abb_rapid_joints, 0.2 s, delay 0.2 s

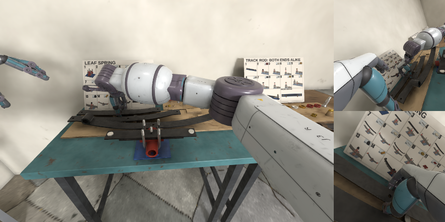R joints 127 5 -89 73 55 -78 71, 892 205 30, 0 0 -100, 100 1 0, 39, tips 22 26 153, 30 85 154, 6 86 155. L joints 96 78 -36 92 122 -63 -29, 735 468 233, 21 -40 -89, -70 57 -42, 119, tips 21 14 152, 30 -130 154, 6 -130 154. Torso joints 279. Base. Head -4 31. Camera 268 -6 401, 85 -6 -52, -7 -100 0
T_ROB_R: MoveAbsJ [126.8,4.5,-88.9,72.7,55.5,-77.8,70.9], vmax, fine, tool0;
T_ROB_R: g_MoveTo 38.9;
T_ROB_R: Set_thumb [22.2,26.1,153.2];
T_ROB_R: Set_index [30.2,85.2,154.3];
T_ROB_R: Set_middle [5.7,85.6,154.5];
T_ROB_L: MoveAbsJ [96.1,78.1,-36.4,92.5,122.2,-63.2,-28.6], vmax, fine, tool0;
T_ROB_L: g_MoveTo 119.0;
T_ROB_L: Set_thumb [21.4,13.5,151.9];
T_ROB_L: Set_index [29.9,-129.6,153.6];
T_ROB_L: Set_middle [5.8,-130.1,154.5];
Set_torso [279.2];
Set_base [0.0,0.0,0.0];
Set_head [-4.0,31.0];

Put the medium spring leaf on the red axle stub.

T_ROB_R: MoveAbsJ [126.9,4.5,-88.7,72.7,55.5,-77.9,70.8], vmax, fine, tool0;
T_ROB_R: g_MoveTo 23.9;
T_ROB_R: Set_thumb [24.2,57.1,144.7];
T_ROB_R: Set_index [29.1,66.4,148.3];
T_ROB_R: Set_middle [6.0,73.8,150.6];
T_ROB_L: MoveAbsJ [96.1,78.1,-36.3,92.6,122.3,-63.2,-28.6], vmax, fine, tool0;
Set_base [0.1,0.0,0.0];
